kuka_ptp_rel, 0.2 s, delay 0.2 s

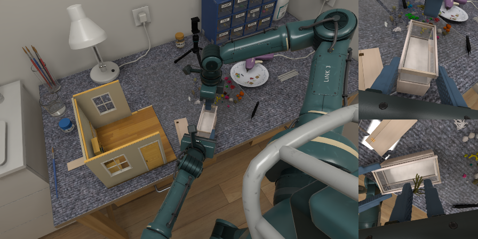R joints 7 112 -19 114 107 -70 10, 336 -457 147, 0 1 -100, 10 -100 -1, 19. L joints 66 -19 -98 71 48 -20 22, 330 -376 84, 8 -90 -44, -100 -8 0, 56. Torso joints 305. Camera 198 72 810, 27 -52 -81, -93 -36 -7

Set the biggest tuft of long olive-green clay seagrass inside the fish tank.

R: PTP_REL {A1 -2.26, A2 -2.13, A3 -0.36, A4 -0.04, A5 -3.01, A6 1.88, A7 0.84}
R: GRIP(18.0)
L: PTP_REL {A1 -0.01, A2 0.02, A3 0.02, A4 0.04, A5 -0.05, A6 -0.02, A7 0.02}
L: GRIP(52.0)
